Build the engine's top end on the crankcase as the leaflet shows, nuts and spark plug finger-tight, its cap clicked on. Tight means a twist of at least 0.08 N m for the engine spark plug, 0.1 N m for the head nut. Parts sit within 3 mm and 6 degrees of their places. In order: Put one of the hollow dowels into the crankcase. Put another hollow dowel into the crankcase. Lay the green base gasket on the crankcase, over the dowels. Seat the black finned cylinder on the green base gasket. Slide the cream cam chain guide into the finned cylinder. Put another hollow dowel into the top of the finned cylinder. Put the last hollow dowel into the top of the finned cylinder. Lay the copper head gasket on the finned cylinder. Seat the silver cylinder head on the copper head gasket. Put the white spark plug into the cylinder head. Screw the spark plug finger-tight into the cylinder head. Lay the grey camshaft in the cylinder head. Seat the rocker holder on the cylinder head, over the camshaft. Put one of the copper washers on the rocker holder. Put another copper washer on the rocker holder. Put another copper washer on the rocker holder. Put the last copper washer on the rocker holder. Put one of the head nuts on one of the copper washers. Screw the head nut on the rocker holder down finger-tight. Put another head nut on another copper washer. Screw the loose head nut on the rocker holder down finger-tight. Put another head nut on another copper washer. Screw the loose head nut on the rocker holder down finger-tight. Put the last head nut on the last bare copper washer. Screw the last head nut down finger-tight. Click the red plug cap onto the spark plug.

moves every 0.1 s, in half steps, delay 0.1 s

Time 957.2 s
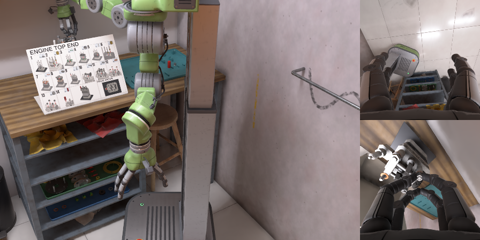C532 R361686747516599498518499598005t519488645i518509646m482505645r482496646e412629700 L474712486500600500408500460126t518574647i518426647m482426647r482574647e476663561

hold
hold
R504496498500500500500
hold
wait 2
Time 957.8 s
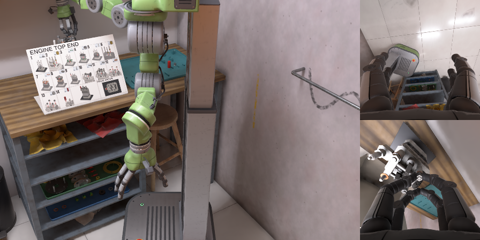C532 R361686747516599498518499598005t519488645i518509646m482505645r482496646e411629700 L474712486500600500408500460126t518574647i518426647m482426647r482574647e476663561

Rt500523487i500463474m500465475r500536474
Rt500512495i500480490m500481490r500519490
Rt500499500i500499500m500499500r500501500
R502498496i500501500m500501500r500499500
R502498496t500499500i500501500m500501500r500499500
Rt500499499i500501499m500501499r500499499
Rt500497499i500502499m500502499r500498499
Rt500496499i500503499m500503499r500497499
Rt500498500
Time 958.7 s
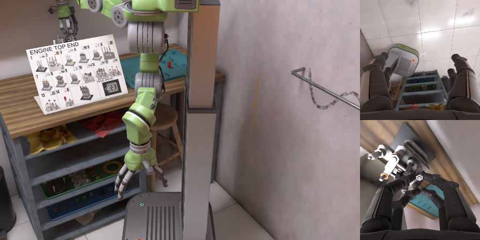C532 R361686747516599498518499598014t519484645i518514646m482508645r482493646e411629700 L474712486500600500408500460126t518574647i518426647m482426647r482574647e476663561

Rt500501500m500503500
Rt500502501i500502501m500506501r500492501
R504498500498472500500t499501501m500506501
R506498506498428498500i500502501m500505501
R506498510500400498500t500499501i500501500m500503501
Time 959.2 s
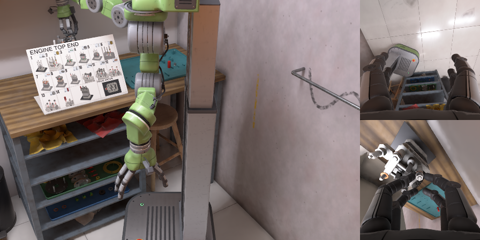C532 R361686747516599498511500599017t519484646i518516646m482514646r482486646e411629700 L474712486500600500408500460126t518574647i518426647m482426647r482574647e476663561

R502498510502394500500t500499501e506558486 Le500498500
R496498510502394500500r500499500e506558488 Le500496500
R494498508500392500500m500501500e506552490 Le500496500
R492498506500394500500e510542494
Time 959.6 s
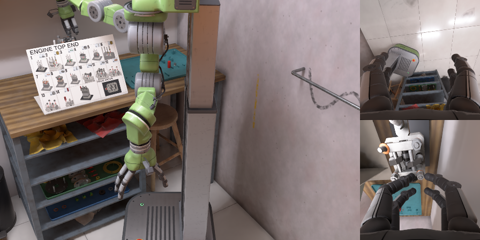C532 R361686750513598511440499580019t518483647i518517646m482517647r482483646e412640698 L474712486500600500408500460126t518574647i518426647m482426647r482574647e476663561

R492498504500394500500e510542494 Le500502500
R490498502500392500500
R490498500502392500500
R490498498502394498500
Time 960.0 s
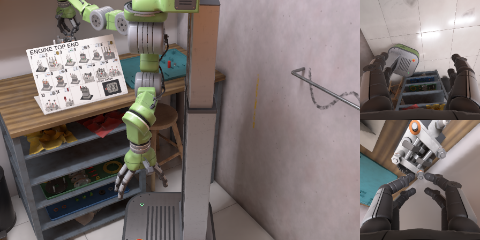C532 R358686751502599517401499514019t518483647i518517647m482518647r482483646e415649697 L474712486500600500408500460126t518574647i518426647m482426647r482574647e476663561

R488496494500394500500
R490498490500392500500
R492498490500392500500
R494498488500394500500
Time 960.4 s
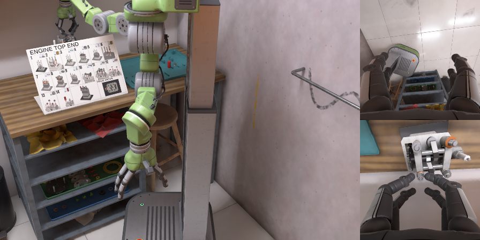C532 R355686751489598514420500440019t518483647i518517647m482518647r482483646e417653697 L474712486500600500408500460126t518574647i518426647m482426647r482574647e476663561

R496498486500394500500
R498498486502392500500
R502496486500392500500
R504496484500394500500
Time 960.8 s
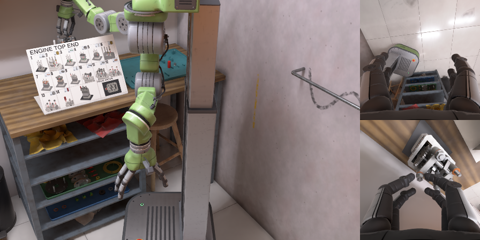C532 R353686748483598503486500401019t518483647i518517647m482518647r482483646e418653699 L474712486500600500408500460126t518574647i518426647m482426647r482574647e476663561

R506498484500394500500
R508498486500394500500
R512498488500394500500
R514496490500394500500
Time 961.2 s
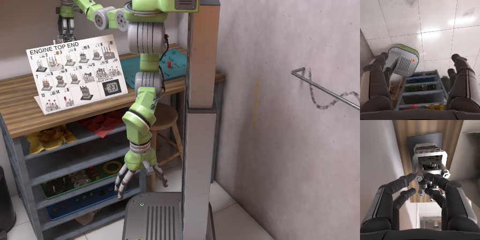C532 R354686745486599490560500420019t518483647i518517646m482518647r482483647e417649702 L474712486500600500408500460126t518574647i518426647m482426647r482574647e476663561

R514496492500394500500
R512496494500420500500
R508498496500462502500
R504498498
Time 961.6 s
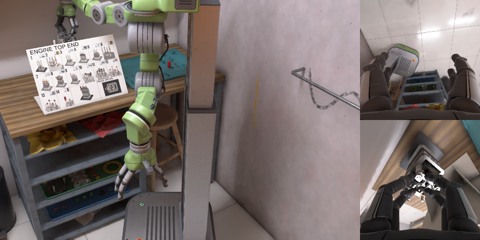C532 R356686743497598483598500479019t518482647i518517647m482518647r482483647e414644704 L474712486500600500408500460126t518574647i518426647m482426647r482574647e476663561

hold
Rt500501500
Rt500506500i500495500m500495500r500505500
hold
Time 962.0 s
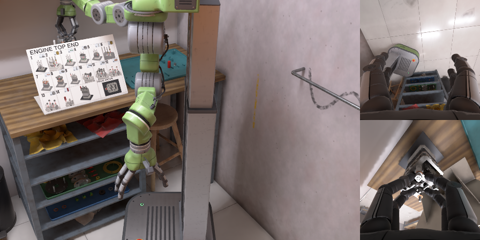C532 R357686743497598483599501483019t518483647i518517646m482518647r482483646e414644704 L475712486500600500408500460126t518574647i518426647m482426647r482574647e476663561

Rt500501499m500495500
Ri500495500m500495500r500505500
Rt500499499i500495500m500495500r500505500
Ri500499500m500495500r500505500
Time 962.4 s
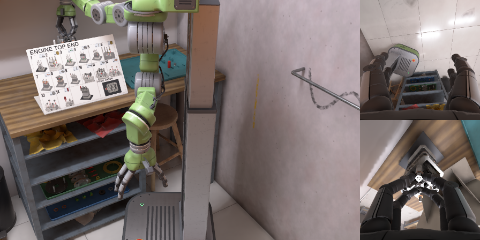C532 R356686743497598483599500483013t518483647i518512647m482512647r482488647e414644704 L474712486500600500408500460126t518574647i518426647m482426647r482574647e476663561

Ri500501500m500495500r500505500
Rm500495500r500505500
Rt500508497i500488495m500490495r500510495
Rt500519491i500472485m500476485r500524485
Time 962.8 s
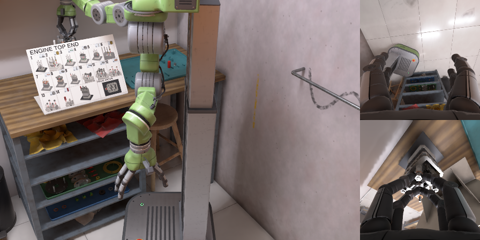C532 R357686743497598483599500483014t518483647i518513647m482507647r482493647e414644704 L474712486500600500408500460126t518574647i518426647m482426647r482574647e476663561

R500496498500528500500t500528485i500460474m500464473r500535473
R494496500500570500500t500529484i500461473m500464473r500536473e506522496 Le500498500
R490496500500598500500
R488496500500606500500i500463474
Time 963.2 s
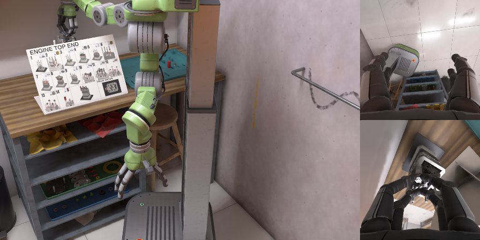C532 R356686744492598485588500452004t519488645i518508645m482505645r482495645e415646704 L474711486500600500408500460126t518574647i518426647m482426647r482574647e476662561

R490496504500608500500
R490496506500608502500t499525486i500462473
R492496510502608502500
R496496510502608502500
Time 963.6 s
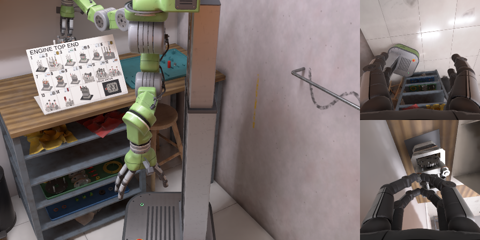C532 R354686746484599494529499404004t519489645i518508646m482505645r482495645e417651702 L475712486500600500408500460126t518574647i518426647m482426647r482574647e476662561

R498496512502608502500
R500498514502608500500
R504498514502608500500
R506498514502608500500e494500490
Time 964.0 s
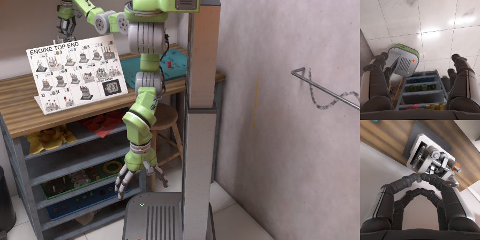C532 R354686748485599508452500412004t519489645i518508646m482505645r482495645e418653698 L475712485500600500408500460126t518574647i518426647m482426647r482574647e476662561

R510498514502608500500t499523487i501461472e492496492
R512498514502608500500e488490494
R516498512502608500500
R518498510502608500500
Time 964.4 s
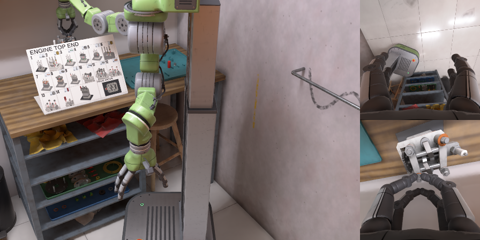C532 R355686750494599516404499471004t519489645i518508646m482505645r482495645e416653696 L474712485500600500408500460126t518574647i518426647m482426647r482574647e476662561

R520498508500608498500
R522498504500608498500
R524498500500608498500i501461471
R524498498500608498500e488460508
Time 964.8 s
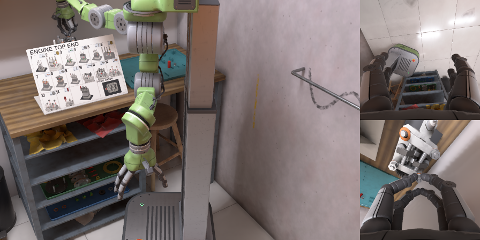C532 R358686750507599515412499547004t519489645i518509646m482505645r482495645e414646696 L474712485500600500408500460126t518574647i518426647m482426647r482574647e476663561

R522498494500608498500
R522498492500608498500
R520498488500608498500
R518498486498608498500
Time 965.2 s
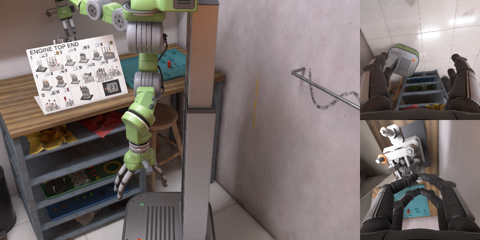C532 R359686749515599506471499596004t519489645i518509646m482505645r482495645e412637698 L474712486500600500408500460126t518574647i518426647m482426647r482574647e476662561

R518498488498580498500e496462514
R516498492498538498500e498486508
Rt499524486i500461472
R516498494
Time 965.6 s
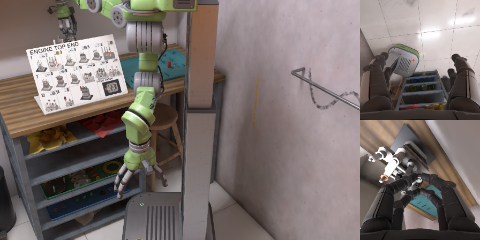C532 R360686747516599498517500598003t519489645i518509646m482505645r482495645e411629701 L474712486500600500408500460126t518574647i518426647m482426647r482574647e476663561

R516498494500500498500
hold
R508494496500500500500
hold
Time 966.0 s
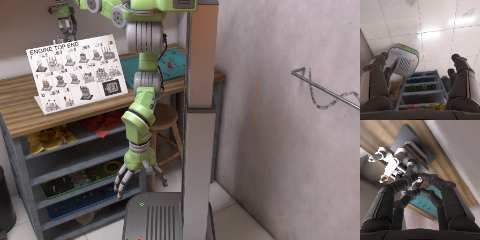C532 R360686747516599498518499598003t520489645i518509646m482505645r482495645e412629700 L474712486500600500408500460126t518574647i518426647m482426647r482574647e476663561

R508494494
hold
hold
R506496496500500500500
hold
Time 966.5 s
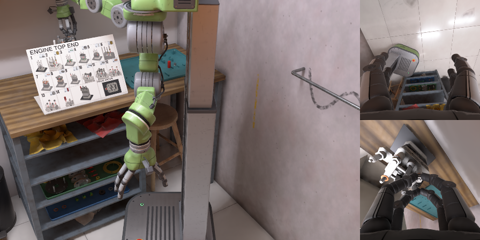C532 R360686747516599498518499598003t520490645i518509646m482505645r482495645e411629700 L474711486500600500408500460126t518574647i518426647m482426647r482574647e476663561

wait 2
Rt499516492i500473484m500475485r500525485
Rt500504498i500493497m500493497r500506497
Rt500499500i500501500m500501500r500499500
Rt500498500i500501500m500501500r500499500
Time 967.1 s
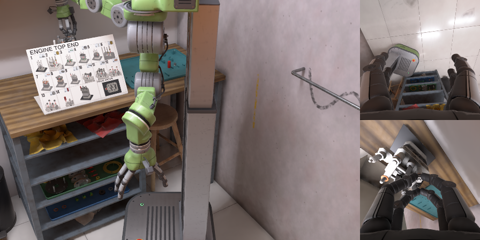C532 R360686747516599498518499598004t520489645i518509646m482505645r482495645e411629701 L474712486500600500408500460126t518574647i518426647m482426647r482574647e476663561

Rt500498500i500501500m500502500r500499500
Rt500498500i500501500m500502500r500499500
Rt500496500i500503500m500503500r500497500
Ri500503499
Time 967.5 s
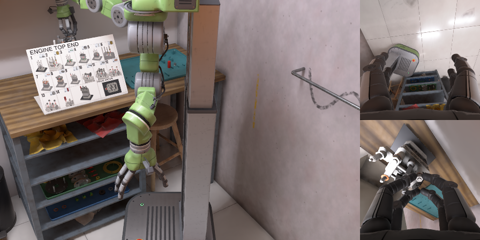C532 R360686747516599498518499598010t520486645i518512647m482508646r482493646e411629701 L475712486500600500408500460126t518574647i518426647m482426647r482574647e476663561

Rt500498500
Rt500501500i500503499m500504500r500496500
R504496498500486498500t499501501i500503500m500506500r500494500
R508498504498446498500t499500501m500506500r500494500
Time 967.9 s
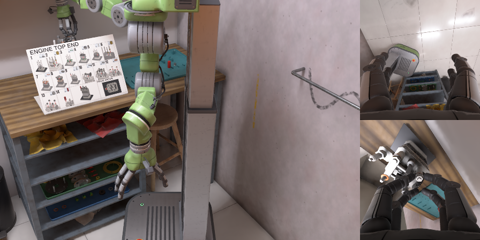C532 R360686747516599498517499599016t520484645i518515646m482511646r482489646e411629701 L474712486500600500408500460126t518574647i518426647m482426647r482574647e476663561

R510500508500410498500t499499501m500505501r500495501
R506500510500394498500
R500498508500392500500e506558486 Le500498500
R496498508500392500500e510556490
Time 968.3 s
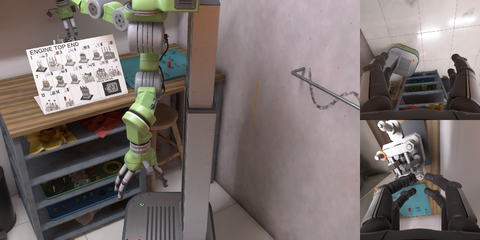C532 R361686749515599508454500589018t519484646i518517646m482517647r482483646e412635699 L474712486500600500408500460126t518574647i518426647m482426647r482574647e476663561

R494500506500392500500e508552490 Le500504500
R490498506500392500500t500499500
R490498504502392500500
R490498500502392500500
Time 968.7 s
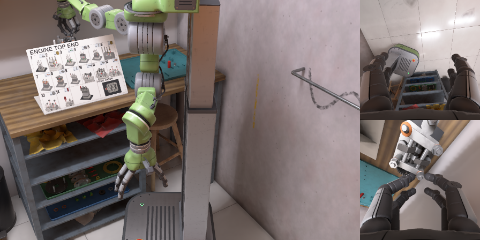C532 R358686751505599516405499530018t519483646i518517646m482517647r482483646e414646697 L474712486500600500408500460126t518574647i518426647m482426647r482574647e476663561

R490498496500392498500
R488498494500392498500
R490498492500392500500
R492498490500392500500
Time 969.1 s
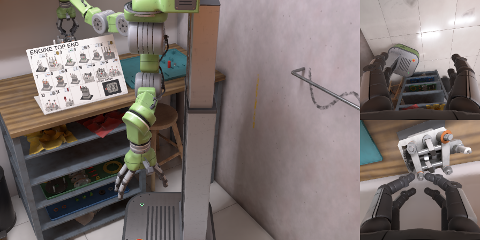C532 R355686751492598515412500453019t519483646i518517646m482517647r482483646e416652697 L474712486500600500408500460126t518574647i518426647m482426647r482574647e476663561

R494498490500392500500
R494496488500392500500
R498498484500392500500
R502496484500392502500
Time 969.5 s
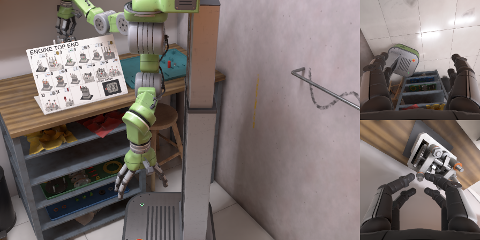C532 R353686749484599505472500404019t519483646i518517646m482517647r482483646e418653699 L475712486500600500408500460126t518574647i518426647m482426647r482574647e476663561

R504498486500392500500
R506498486500392500500
R508496486500392500500
R510496488500392500500
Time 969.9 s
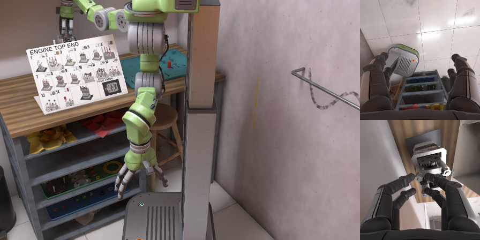C532 R354686745485599492549500413019t519483646i518517646m482517647r482483646e417651702 L474712486500600500408500460126t518574647i518426647m482426647r482574647e476663561

R510496490500404500500
R508498492500446502500
R506498496500482502500
R504498498
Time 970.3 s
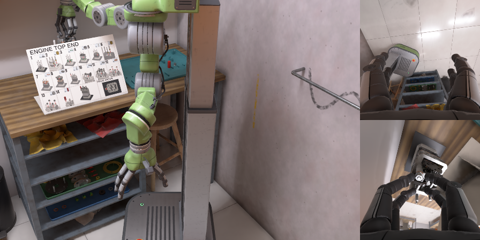C532 R355686744491598485587500450019t519483646i518517646m482517647r482483646e416646704 L474712486500600500408500460126t518574647i518426647m482426647r482574647e476663561

hold
Rt500503500i500497500m500496500r500504500
Rt500504500i500496500m500495500r500505500
Ri500496500m500495500
Rt500498500i500496500m500495500r500505500
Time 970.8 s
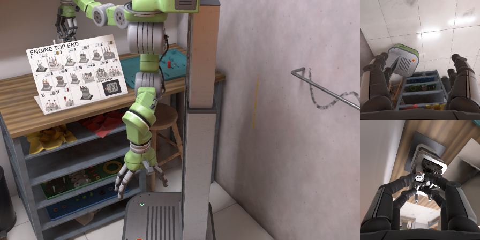C532 R355686744491598485587500451016t519484646i518516646m482515647r482486647e416646704 L474712486500600500408500460126t518574647i518426647m482426647r482574647e476663561

Ri500496500m500495500r500505500
Ri500496500m500495500r500505500
Ri500495500m500495500r500505500
Rt500501500i500498499m500496499r500504499
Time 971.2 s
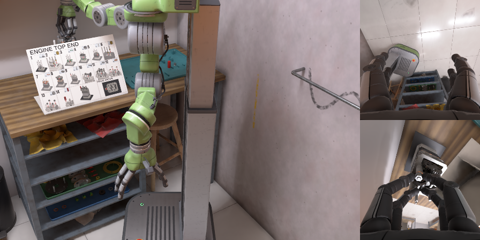C532 R355686744491598485587500451014t519482646i518512647m482509647r482491647e416646704 L475712486500600500408500460126t518574647i518426647m482426647r482574647e476663561

Rt500513495i500482491m500483491r500517491
Rt500523489i500469481m500470480r500530480
R500498500500514500500t500520490i500471483m500472482r500528482
R496496502500552500500t500514494i500478488m500479488r500521488e504518496 Le500498500
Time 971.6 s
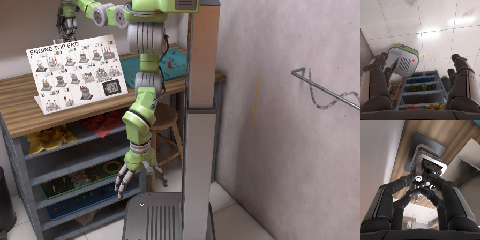C532 R355686744491598485587500451008t519485645i518509646m482505645r482495645e416646704 L474712486500600500408500460126t518574647i518426647m482426647r482574647e476663561

R494496504502590500500t500514494i500477488m500478487r500521488
R494496506502606500500t500517492i500476486m500474484r500525484
R494496508500608502500t499519491i500473483m500471481r500529481
R496496510500608502500t499521489i500469480m500467477r500532477
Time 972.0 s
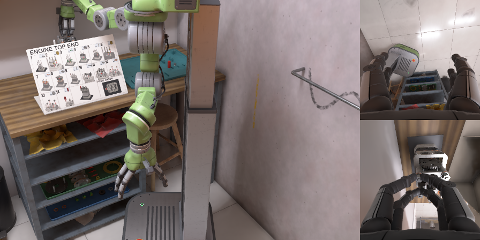C532 R354686746485599492548500412003t519488645i518506645m482505645r482495645e417651702 L475712486500600500408500460126t518574647i518426647m482426647r482574647e476663561

R498496512500608502500t499522487i500466476m500464473r500535474
R500496512500608502500
R500496512500608500500t500522488i500465476m500463473r500536474
R502496512500608500500
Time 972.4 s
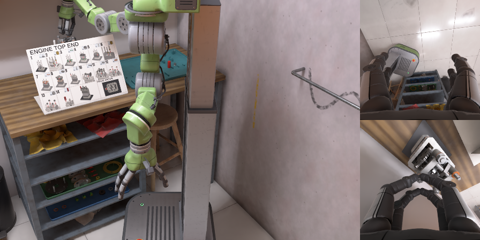C532 R354686748483598503481500402001t518490644i518507644m482505645r482495645e418654699 L475712485500600500408500460126t518574647i518426647m482426647r482574647e476663561

R506496512502608500500e492496490
R508496512502608500500e490492492
R512496512502610500500e486484496
R514496510500610500500e484478498
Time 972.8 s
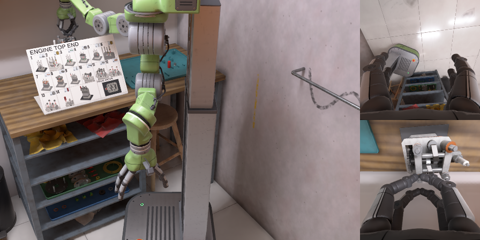C532 R355686750492599515412500453000t518490644i518506644m482505645r482495645e417653696 L475712485500600500408500460126t518574647i518426647m482426647r482574647e476663561

R516496510500608500500
R518496508500608500500
R520496504500610498500
R522496504502610498500t500522487i500466475r500537473
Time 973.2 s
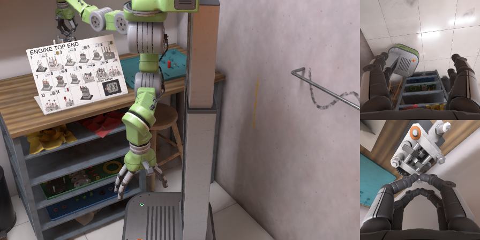C532 R357687750504599516404499529000t519491644i518505644m482505645r482495645e414648696 L474712485500600500408500460126t518574647i518426647m482426647r482574647e476663561

R524494504502608498500i500468476m500462472
R524494502500608500500i500470478r500538473
R524494500500610500500t499492504i500507504m500502502r500497502
R524494498500610498500t499495503i500502502m500498500r500502500e494452518
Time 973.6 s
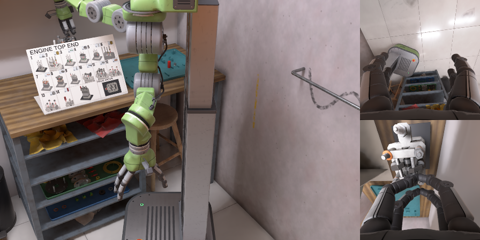C532 R358687748514599508454500589000t519494643i518501643m482504645r482495645e412638698 L474712485500600500408500460126t518574647i518426647m482426647r482574647e476662561

R524496498500596496500t499508497i500486493m500481490r500518490e496458516 Le500502500
R524498500500556496500t500522488i500472481m500467477r500533478
R510494498500472502500t500526484i500467475m500462471r500538472
hold
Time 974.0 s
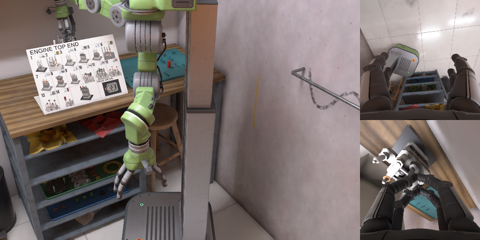C532 R358686747515599497516501599000t518490645i518500643m482504645r482495645e411629701 L474711486500600500408500460126t518574647i518426647m482426647r482574647e476663561

hold
hold
hold
R504498496500500500500
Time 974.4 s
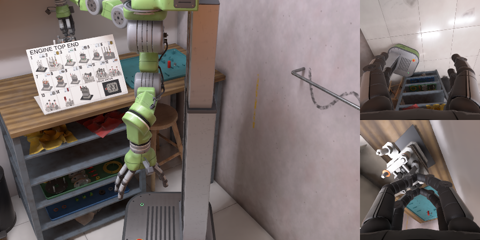C532 R358686747514599500497500600000t518491645i518500643m482504645r482495645e411631700 L474712486500600500408500460126t518574647i518426647m482426647r482574647e476663561

hold
hold
R504498498
hold
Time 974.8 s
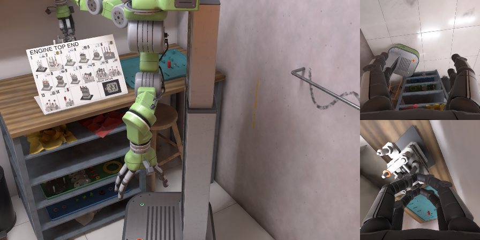C532 R358686746513599500497500600000t518491645i518500643m482504645r482495645e411631700 L475712486500600500408500460126t518574647i518426647m482426647r482574647e476663561

R502498498500500500500
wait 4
Rt500520489i500476483m500470479r500530480
Rt500507496i500496496m500490493r500510493
Rt500494501i500514502m500509500r500491500
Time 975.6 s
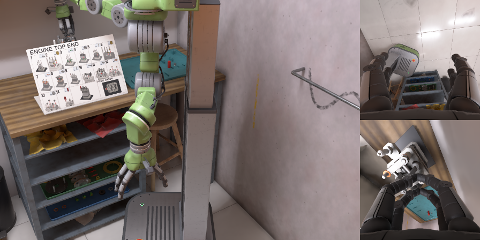C532 R358686746514599500497500600000t518490645i518500643m482504646r482495645e411631700 L474712486500600500408500460126t518574647i518426647m482426647r482574647e476663561

Rt501492501i500518503m500513501r500487501
hold
Rt500495501i500513503
Ri500505502
